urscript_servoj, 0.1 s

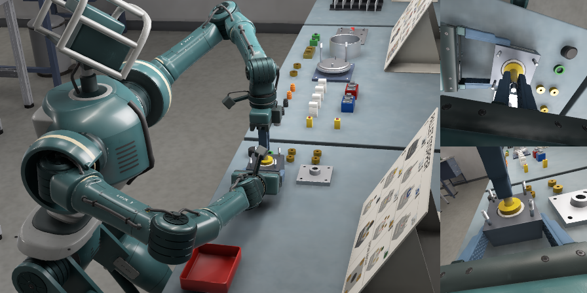R joints 82 25 -101 103 -35 13 -69, 398 143 26, -4 96 -29, 100 4 0, 84. L joints -53 136 64 115 114 -81 66, 396 174 83, 0 0 -100, -5 100 0, 13. Torso joints 281. Base. Camera 796 -1417 943, -27 84 -46, 96 27 -7
servoj([1.4344, 0.4322, -1.7595, 1.8006, -0.6028, 0.2244, -1.2020]) # right
rq_move(61) # right
servoj([-0.9325, 2.3736, 1.1251, 2.0020, 1.9897, -1.4138, 1.1457]) # left
rq_move(225) # left
set_torso([0.281])
set_base([0.000, 0.000, 0.0000])

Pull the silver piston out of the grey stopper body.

servoj([1.4331, 0.4328, -1.7586, 1.8012, -0.6025, 0.2243, -1.2021]) # right
rq_move(84) # right
servoj([-0.9254, 2.3738, 1.1286, 1.9977, 1.9982, -1.4211, 1.1423]) # left
rq_move(254) # left
set_base([0.000, 0.000, -0.0001])
